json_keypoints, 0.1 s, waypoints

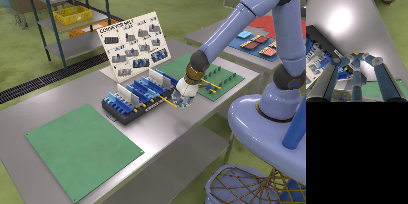R 371 265 76, 32 -2 -95, -35 93 -14, 1, tips 0 -8 147, 8 5 147, -7 4 147. Base. Camera -133 914 725, 56 -54 -62, -69 -72 0
{"arm": {"points": [332.8, 267.5, 189.4, 374.5, 254.8, 77.1, 367.1, 274.3, 74.1], "thumb": [0.0, -8.5, 146.8], "index": [7.8, 4.6, 146.8], "middle": [-7.1, 4.0, 147.2]}, "base": [0.0, 0.0, 0.000]}

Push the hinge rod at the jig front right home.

{"arm": {"points": [311.9, 265.3, 173.8, 364.1, 255.1, 65.8, 355.6, 272.7, 61.8], "thumb": [0.0, -6.5, 145.8], "index": [4.8, 2.6, 145.8], "middle": [-3.3, 1.7, 146.2]}, "base": [0.0, -0.5, 0.000]}
